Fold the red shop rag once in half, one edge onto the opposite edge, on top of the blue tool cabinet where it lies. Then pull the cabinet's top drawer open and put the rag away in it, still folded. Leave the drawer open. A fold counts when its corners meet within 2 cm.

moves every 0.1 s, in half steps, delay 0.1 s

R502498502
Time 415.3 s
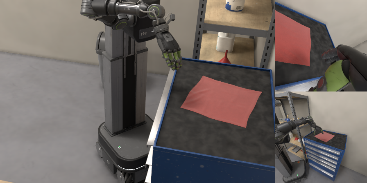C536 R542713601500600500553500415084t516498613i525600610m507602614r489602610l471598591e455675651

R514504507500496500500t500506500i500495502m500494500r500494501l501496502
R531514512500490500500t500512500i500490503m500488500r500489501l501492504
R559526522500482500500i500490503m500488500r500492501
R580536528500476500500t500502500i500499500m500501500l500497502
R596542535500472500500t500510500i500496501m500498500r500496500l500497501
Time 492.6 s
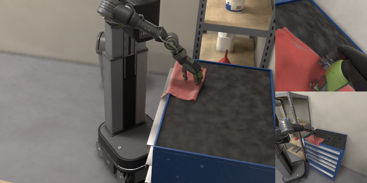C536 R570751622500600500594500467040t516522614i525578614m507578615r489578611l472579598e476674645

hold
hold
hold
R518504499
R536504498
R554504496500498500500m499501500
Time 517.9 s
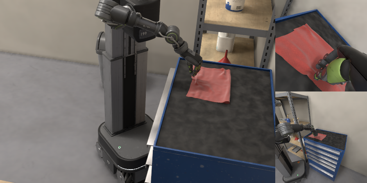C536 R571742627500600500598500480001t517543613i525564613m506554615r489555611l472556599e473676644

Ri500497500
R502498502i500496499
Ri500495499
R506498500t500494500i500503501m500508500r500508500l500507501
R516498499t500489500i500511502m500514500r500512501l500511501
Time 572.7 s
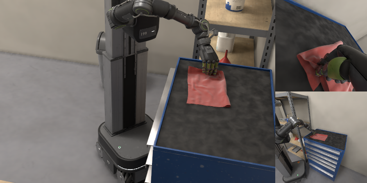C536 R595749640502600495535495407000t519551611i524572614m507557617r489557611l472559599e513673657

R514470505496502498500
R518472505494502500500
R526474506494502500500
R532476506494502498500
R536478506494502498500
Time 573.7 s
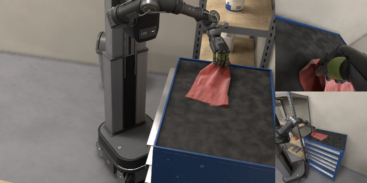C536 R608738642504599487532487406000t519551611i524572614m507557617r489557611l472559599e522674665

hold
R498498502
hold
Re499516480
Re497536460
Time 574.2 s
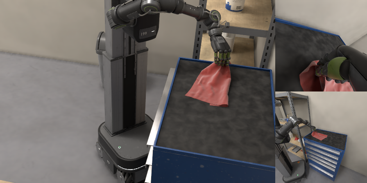C536 R609738642505599487532486406000t519551611i524572614m507557617r489557611l472559599e522675664

Re498554448
Re497560450
Re501562458
R500500502e502566464
Re502568470
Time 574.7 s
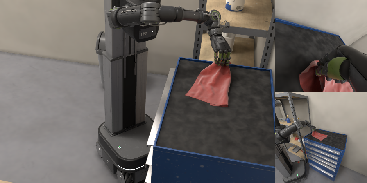C536 R609738642505599487532486406000t519551611i524572614m507557617r489557611l472559599e521689653

Re504570476
R506502498e511554491
R520502497498500500500e518532507
R530502496e527514520
R536504497
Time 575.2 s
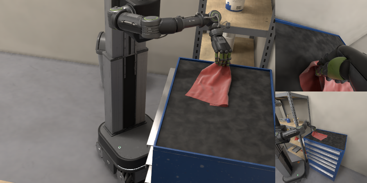C536 R611738641505599486532486406000t519551611i524572614m507557617r489557611l472559599e524699652

R534508494496500498500
R532512494
R530514496
R528516496498500500500
R526518496
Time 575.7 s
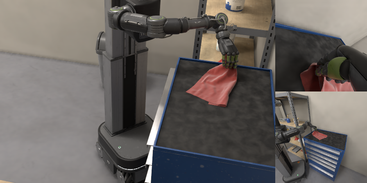C536 R619741639505599485532484406000t519551611i524572614m507557617r489557611l472559599e530702658

R524518496
R520518495498500498500
R518518497
R514520497
R514518499
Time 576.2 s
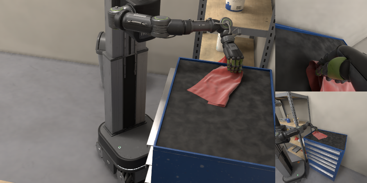C536 R625746638505599484531483407000t519551611i524572614m507557617r489557611l472559599e534705664

R510514499
hold
hold
R498498502
hold
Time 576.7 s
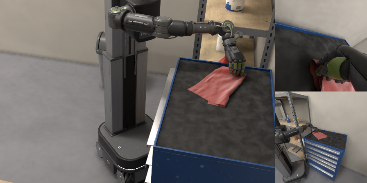C536 R627749638506599484531483407000t519551611i524572614m507557617r489557611l472559599e536706666

Rt499510496
Rt498501499m500497498r500505500l500505500
Rt498487502i501501500m500508499r500509500l501508500
Rt498478502m500515498r500518501l500512500
Ri501502500m499516498r500513500l500511500
Rt498481501i500502500r500508500l500508500
Rt499491500r500503499l500506500
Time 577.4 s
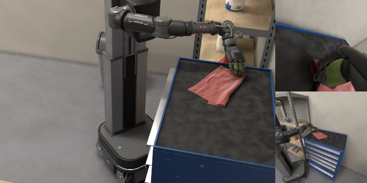C536 R627749638506599484531483407022t517533613i525571614m507570615r489572612l473567599e536706666

Rt499496500l499506500
Rl499505500
hold
Rm500499500
hold
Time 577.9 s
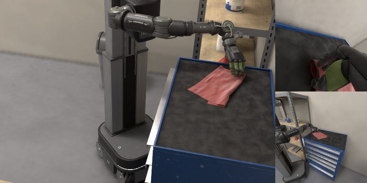C536 R627749638506599484531483407029t516527613i525571614m506573614r489574611l472575599e536706666

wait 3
R498490504500496500500
R498482506500494500500
R494472506500490500500
R490466503502486502500
R480454497504478502500e467482454
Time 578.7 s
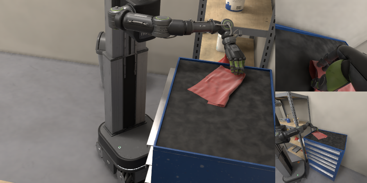C536 R626745638506599484536483408029t516527613i525571614m506573614r489574611l472575599e533703662

R473450488508472505500
R460462471508466505500
R453478457506462504500
R447492448506460504500
R448494446506460504500e426508443
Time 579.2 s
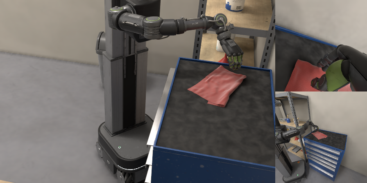C536 R618737632506599490559488420029t516527613i525571614m506573614r489574611l472575599e519700647

R450496444506460504500e429514453
R452496445506460504500e437520462
R450498438506460504500
R449502432504458504500
R449508424502458502500
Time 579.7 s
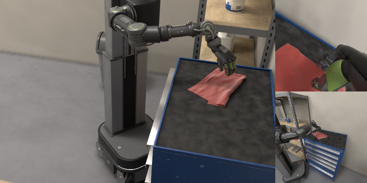C536 R606736618505600497583494444029t516527613i525571614m506573614r489574611l472575599e503704638

R450508418500460500500
R452510418500462500500e476528492
R455510423498464500500
R464510441500470500500
R477506460498480500500
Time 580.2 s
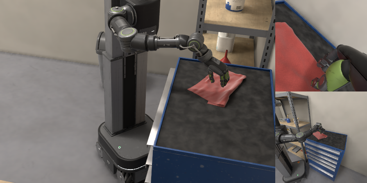C536 R594739599505600499596495474029t516527613i525571614m506573614r489574611l472575599e498709636

R489502483498490500500
R496500496498496502500
hold
hold
hold
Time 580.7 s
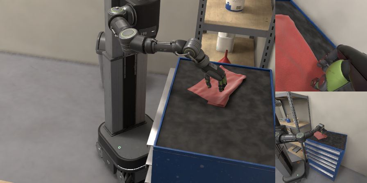C536 R592740595505600499598495480029t516527613i525571614m506573614r489574611l472575599e498709636

hold
hold
R502496504
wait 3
R506516504500500502500
R512532507
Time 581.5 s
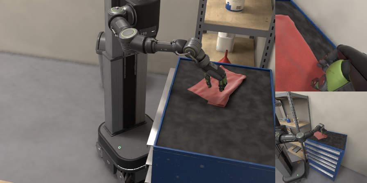C536 R592740595505600499598495480029t516527613i525571614m506573614r489574611l472575599e499709636

R514544507502500504500
R512542505
R506536504
R502530506
R494520506500506500500
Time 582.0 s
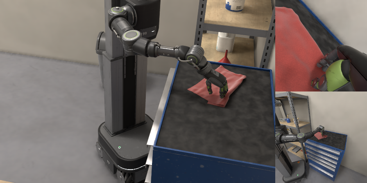C536 R594750596503600500598497480029t516527613i525571614m506573614r489574611l472575599e501712637

R485512507500512500500
R475504510500522500500e455506489
R465502518500530502500e443504488
R460502521500536502500
R458502525500538500500
